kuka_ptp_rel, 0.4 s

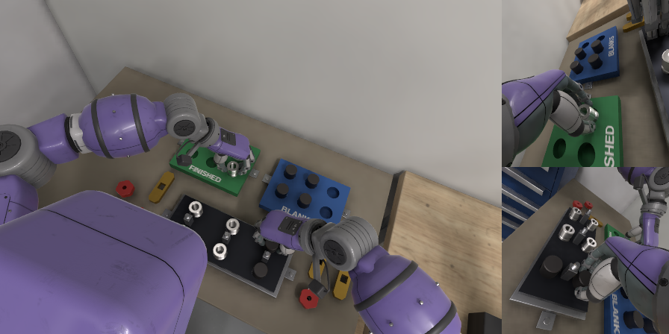R joints 136 55 -101 115 113 -53 -28, 456 -96 51, 0 1 -100, 16 99 1, 25, tips 16 26 124, 24 67 126, 6 65 125, -10 43 56. L joints 128 38 -95 87 104 -53 -15, 595 68 38, 0 0 -100, -49 87 0, 25, tips 14 -25 124, 25 -65 126, 5 -66 125, -10 -43 56. Torso joints 331. Camera 262 -84 709, 46 15 -87, 42 -91 7

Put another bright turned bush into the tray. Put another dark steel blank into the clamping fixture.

R: PTP_REL {A1 2.33, A2 0.00, A3 2.55, A4 -0.67, A5 2.51, A6 -3.54, A7 0.99}
R: GRIP(35.8)
R: SET_thumb({thumb_x 0.0, thumb_y -6.1, thumb_z 0.3})
R: SET_index({index_x 0.2, index_y 6.7, index_z 0.2})
R: SET_middle({middle_x 0.0, middle_y 7.7, middle_z 0.3})
R: SET_ring({ring_x 0.0, ring_y -1.0, ring_z 2.1})
L: PTP_REL {A1 3.98, A2 1.35, A3 3.50, A4 2.96, A5 2.55, A6 -5.83, A7 0.58}
L: GRIP(43.9)
L: SET_thumb({thumb_x 0.6, thumb_y 10.0, thumb_z 0.3})
L: SET_index({index_x -0.8, index_y -12.8, index_z 0.2})
L: SET_middle({middle_x 0.0, middle_y -9.4, middle_z 0.1})
L: SET_ring({ring_x 0.0, ring_y 1.0, ring_z 5.1})
